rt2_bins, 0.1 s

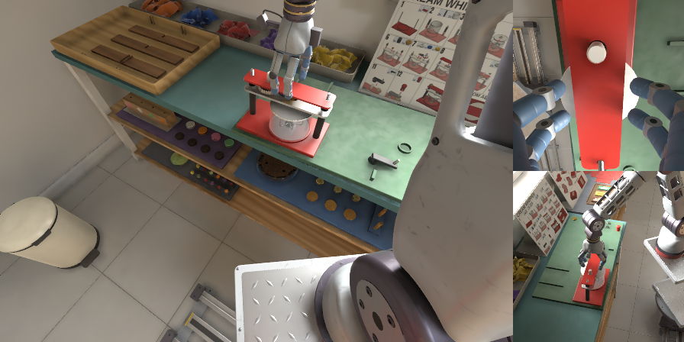R 797 60 175, 0 0 -100, 83 -55 0, 64, tips 18 -40 146, 18 40 146, -18 40 147, -18 -40 147. Head -5 56. Camera 301 184 534, 55 -5 -83, -9 -100 0

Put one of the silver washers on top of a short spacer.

0 128 128 129 128 128 128 121 128 128 128 128 128 128 128 128 128 128 128 128 128 128
